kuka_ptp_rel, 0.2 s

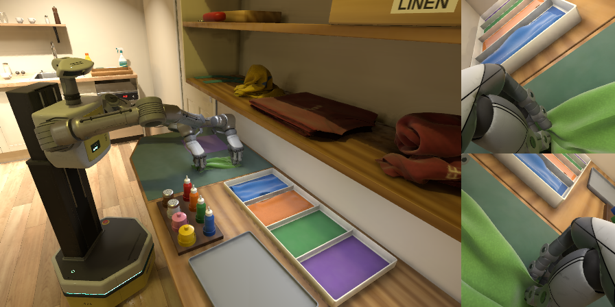R joints 107 17 -105 76 -95 87 -49, 618 31 16, 0 0 -100, 61 -79 0, 0, tips 17 42 133, 26 57 135, 6 57 134, -11 46 60. L joints 62 29 -35 71 70 -72 -21, 795 105 16, 1 -2 -100, -52 85 -3, 0, tips 18 -44 133, 25 -60 135, 7 -59 134, -11 -46 60. Torso joints 581. Base. Camera 796 -1111 699, -2 89 -46, 100 3 2

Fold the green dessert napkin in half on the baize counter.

R: PTP_REL {A1 0.37, A2 0.30, A3 0.19, A4 0.32, A5 0.21, A6 0.25, A7 -0.08}
R: SET_thumb({thumb_x 0.0, thumb_y 0.0, thumb_z -0.9})
L: PTP_REL {A1 0.08, A2 0.31, A3 0.17, A4 0.62, A5 0.09, A6 -0.41, A7 0.39}
L: SET_thumb({thumb_x 0.0, thumb_y -0.1, thumb_z 0.9})
